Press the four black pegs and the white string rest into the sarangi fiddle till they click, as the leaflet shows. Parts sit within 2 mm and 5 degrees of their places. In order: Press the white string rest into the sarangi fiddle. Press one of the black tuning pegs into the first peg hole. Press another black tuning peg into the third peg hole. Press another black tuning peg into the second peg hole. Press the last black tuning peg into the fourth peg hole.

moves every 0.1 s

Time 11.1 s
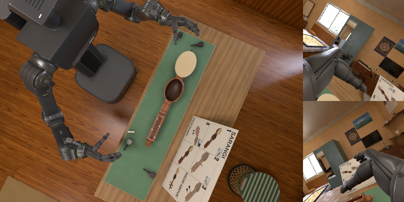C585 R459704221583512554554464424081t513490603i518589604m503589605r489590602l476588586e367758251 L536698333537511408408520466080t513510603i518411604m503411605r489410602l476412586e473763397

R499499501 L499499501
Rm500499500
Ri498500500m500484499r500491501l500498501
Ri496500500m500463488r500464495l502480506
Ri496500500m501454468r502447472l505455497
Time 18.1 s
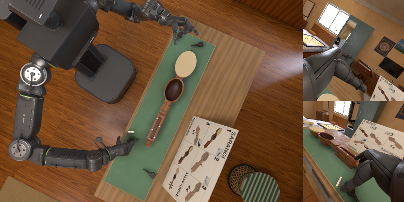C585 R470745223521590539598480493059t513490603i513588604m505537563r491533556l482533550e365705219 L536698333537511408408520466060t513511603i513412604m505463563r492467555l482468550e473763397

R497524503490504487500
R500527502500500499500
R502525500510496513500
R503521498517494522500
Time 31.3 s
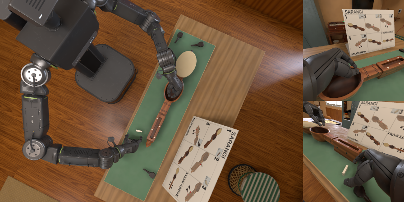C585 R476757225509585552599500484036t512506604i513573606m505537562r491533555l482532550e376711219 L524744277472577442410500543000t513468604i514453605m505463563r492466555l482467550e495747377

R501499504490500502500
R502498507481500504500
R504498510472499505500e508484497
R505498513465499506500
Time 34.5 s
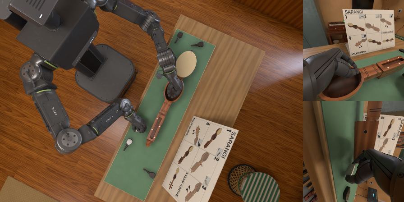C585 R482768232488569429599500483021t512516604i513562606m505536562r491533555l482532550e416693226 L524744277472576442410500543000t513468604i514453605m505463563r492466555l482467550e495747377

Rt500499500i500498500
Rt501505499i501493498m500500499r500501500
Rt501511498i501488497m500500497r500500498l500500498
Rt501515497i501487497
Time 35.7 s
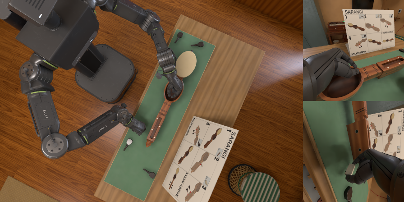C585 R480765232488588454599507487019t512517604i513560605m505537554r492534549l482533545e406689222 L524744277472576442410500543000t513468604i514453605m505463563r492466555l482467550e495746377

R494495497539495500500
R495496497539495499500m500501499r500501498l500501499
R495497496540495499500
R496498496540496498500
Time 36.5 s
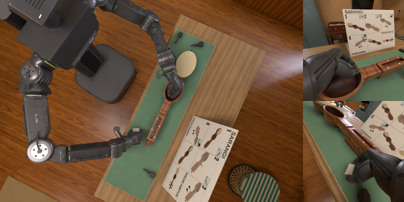C585 R478765232491593535600508505019t512517604i513560605m505538553r492535547l482534543e389696218 L524744277472577442410500543000t513468604i514453605m505463563r492466555l482467550e495746377

R496506497535496495500
R497508498528497495500
R498510499520498496500
R499509500512499498500
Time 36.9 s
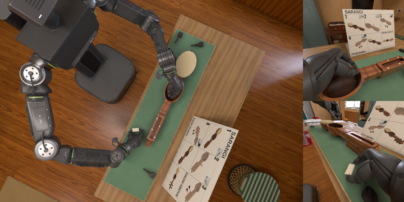C585 R477768231493580560600501510019t512517604i513560605m505538553r492535547l482534543e389707219 L524744277472577442410500543000t513468604i514453605m505463563r492466555l482467550e495746377

R499508501t501511498i501490498r500501500l500501499
Rt500504500i500496500l500501500
Rt500499500i500501500r500499500l500500501
Ri500501500r500499500l500499501
Rt499498500i500501500l500499500
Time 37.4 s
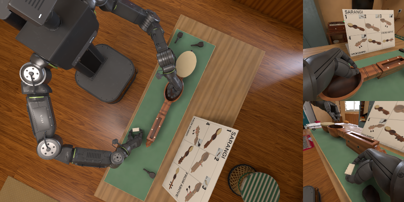C585 R477769231494577563599500510021t513516604i513562606m505538553r492534548l481535544e390710219 L524744277472577442410500543000t513468604i514453605m505463563r492466555l482467550e495746377

Rt499497500i500502500
Rt499493500i500506500m500500501r500500501l501500501
Rt500489500i500510499m500499505r500498502
Rt499488500i499510499m500500505r500499505l501499504
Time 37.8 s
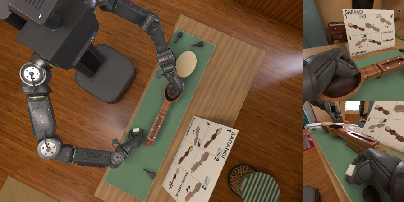C585 R477769232494577563599500510027t513512604i513567605m505537555r492534549l482534544e390710219 L524744277472577442410500543000t513468604i514453605m505463563r492466555l482467550e495746377

Rt499489500i500508499m500500505
Ri499505500m500500505
Ri500502501r500500502l500500502
Rt498496500i500499501
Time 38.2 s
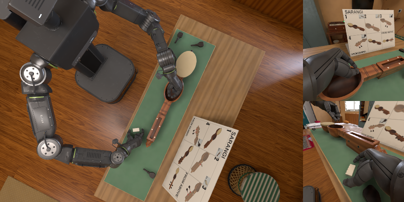C585 R477769232494577563600500510040t514503604i513574605m505537561r492533553l482533548e390710219 L524744277472577442410500543000t513468604i514453605m505463563r492466555l482467550e495746377

R499499501t499503500i500496500r500501503l500500502
R499497502499500500500t499510500i500491500m500500499r500501501l500500501
R499493502496500500500t500516499i501486499m500500497r500501498l500500498
R499488503492500499500t500514499
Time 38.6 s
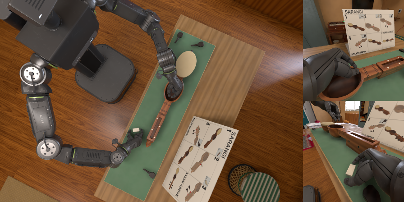C585 R477768232494578562600500510028t513511604i513565605m505537561r492534554l482533549e390710219 L524744277472577442410500543000t513468604i514453605m505463563r492466555l482467550e495746377

R499485504483500498500t500495500i500507500m500500502r500500501l500500501e493477495
R499485505474500497500i499511501l500500501
R499486506465500497500l500500501
R499488507461500496500l500500501
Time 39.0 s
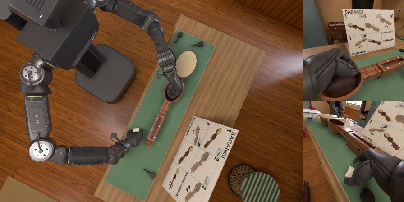C585 R477765232495591542600501510034t513507604i513572606m505537562r492534555l482533549e386701218 L524744277472577442410500543000t513468604i514453605m505463563r492466555l482467550e495747377

R499489508458499495500
R498490510458499495500
R498491510457498495500
R499492510457499494500
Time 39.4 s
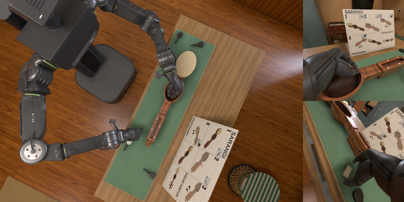C585 R476763233498600498599502510036t513506604i513572606m505537562r492534555l482533550e386689218 L524744277472576442410500543000t513468604i514453605m505463563r492466555l482467550e495747377

R500492508456499494500
R502492508456500493500
R502493508458500493500
R502494508461500493500
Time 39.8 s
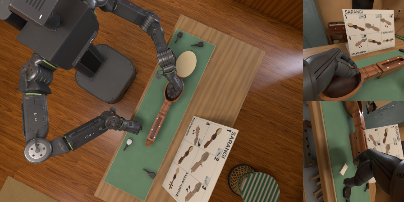C585 R476761234504588453599502510036t513506604i513572606m505537562r492534555l482533550e392690218 L524744277472577442410500543000t513468604i514453605m505463563r492466555l482467550e495747377

R501496507468500495500
R500497505476500496500
R499498503485500498500
hold
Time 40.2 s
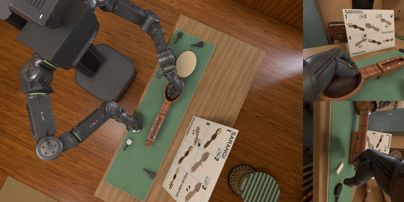C585 R477759235507570429599500510036t513506604i513572606m505537562r492534555l482533550e399692220 L524744277472577442410500543000t513468604i514453605m505463563r492466555l482467550e495747377

hold
hold
hold
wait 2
R500504502500501500500t500502500
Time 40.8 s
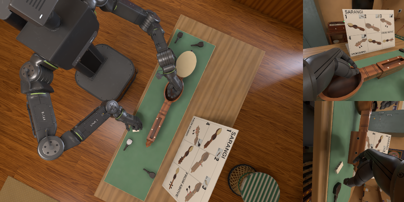C585 R477759235507568427599500510036t513506604i513572606m505537562r492534555l482533550e400693220 L524744277472577442410500543000t513468604i514453605m505463563r492466555l482467550e495747377

R500509502t500507500i500496500m500500499l500500499
R500517502t500502500i500499499m500499500l501500500
R499522501500501500500t500503500i500499500e509510502
R499523500t500498500
